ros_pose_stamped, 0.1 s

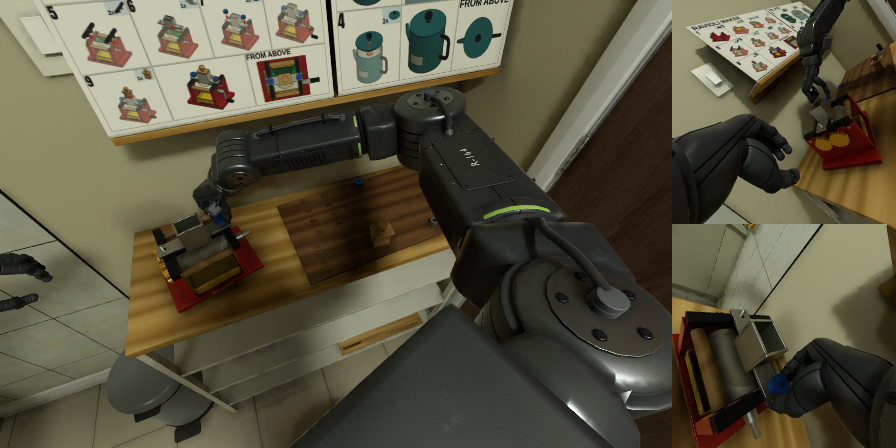R 589 -106 141, 1 -2 -100, 88 47 0, 16, tips 15 20 104, 12 60 106, 5 38 58, -9 35 52, -18 34 48. L 568 184 199, 23 -39 -89, -45 77 -46, 20, tips 12 -23 104, 18 -56 105, 3 -55 105, -10 -56 102, -23 -58 92. Base. Head -38 50. Camera 115 -47 605, 51 -40 -76, -62 -79 0
right_pose: {position: {x: 0.5892, y: -0.1059, z: 0.1410}, orientation: {x: 0.514, y: 0.858, z: -0.007, w: 0.010}}
right_gripper: {position: 0.0158}
right_thumb: {thumb_x: 0.0148, thumb_y: 0.0205, thumb_z: 0.1045}
right_index: {index_x: 0.0120, index_y: 0.0599, index_z: 0.1055}
right_middle: {middle_x: 0.0053, middle_y: 0.0379, middle_z: 0.0577}
right_ring: {ring_x: -0.0085, ring_y: 0.0349, ring_z: 0.0523}
right_little: {little_x: -0.0182, little_y: 0.0336, little_z: 0.0476}
left_pose: {position: {x: 0.5683, y: 0.1840, z: 0.1992}, orientation: {x: -0.256, y: 0.938, z: -0.225, w: 0.063}}
left_gripper: {position: 0.0198}
left_thumb: {thumb_x: 0.0122, thumb_y: -0.0230, thumb_z: 0.1041}
left_index: {index_x: 0.0177, index_y: -0.0555, index_z: 0.1054}
left_middle: {middle_x: 0.0034, middle_y: -0.0552, middle_z: 0.1048}
left_ring: {ring_x: -0.0105, ring_y: -0.0564, ring_z: 0.1022}
left_little: {little_x: -0.0230, little_y: -0.0578, little_z: 0.0919}
base: {forward: 0.0000, left: 0.0000, turn_left: 0.000}
head: {pan: -0.664, tilt: 0.867}

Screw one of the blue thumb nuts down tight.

right_pose: {position: {x: 0.5893, y: -0.1060, z: 0.1410}, orientation: {x: 0.514, y: 0.858, z: -0.007, w: 0.010}}
right_gripper: {position: 0.0181}
right_thumb: {thumb_x: 0.0061, thumb_y: 0.0194, thumb_z: 0.1045}
right_index: {index_x: 0.0211, index_y: 0.0598, index_z: 0.1055}
right_middle: {middle_x: 0.0052, middle_y: 0.0379, middle_z: 0.0571}
right_ring: {ring_x: -0.0085, ring_y: 0.0349, ring_z: 0.0519}
right_little: {little_x: -0.0181, little_y: 0.0337, little_z: 0.0477}
left_gripper: {position: 0.0201}
left_thumb: {thumb_x: 0.0123, thumb_y: -0.0227, thumb_z: 0.1042}
left_index: {index_x: 0.0177, index_y: -0.0557, index_z: 0.1054}
left_middle: {middle_x: 0.0034, middle_y: -0.0554, middle_z: 0.1049}
left_ring: {ring_x: -0.0105, ring_y: -0.0571, ring_z: 0.1023}
left_little: {little_x: -0.0230, little_y: -0.0585, little_z: 0.0916}
base: {forward: -0.0001, left: 0.0000, turn_left: 0.000}
head: {pan: -0.662, tilt: 0.867}
